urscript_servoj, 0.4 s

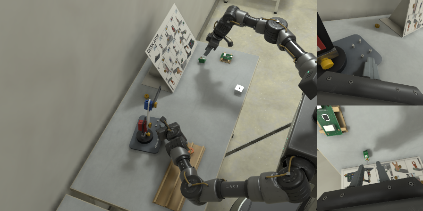R joints 88 49 -88 50 -67 6 82, 676 -527 100, 37 12 -92, -18 98 6, 35. L joints 61 17 -76 73 -24 -24 -107, 712 -5 25, 63 -53 -57, -64 -77 0, 0. Torso joints 690. Base. Camera 178 1030 1657, 29 -55 -78, -90 -43 -3
servoj([1.5326, 0.8556, -1.5393, 0.8682, -1.1773, 0.0986, 1.4230]) # right
rq_move(174) # right
servoj([1.0672, 0.2949, -1.3351, 1.2809, -0.4113, -0.4247, -1.8721]) # left
rq_move(255) # left
set_torso([0.690])
set_base([0.000, 0.000, 0.0000])

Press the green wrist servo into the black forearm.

servoj([1.5141, 0.7877, -1.5742, 0.7651, -1.1630, 0.0594, 1.4377]) # right
servoj([1.0639, 0.2753, -1.3464, 1.2272, -0.4400, -0.4081, -1.8715]) # left
rq_move(253) # left
set_torso([0.689])
set_base([0.000, 0.000, 0.0002])
